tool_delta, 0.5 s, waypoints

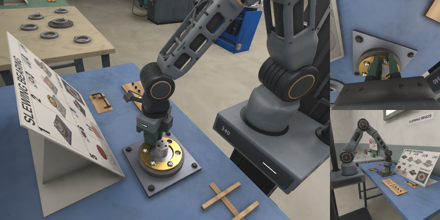R 2 431 397, 0 100 0, 48 0 88, 20. Base. Camera 482, 5 63 77, 100 -8 0

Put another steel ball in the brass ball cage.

R512514473500500490503 B500500500
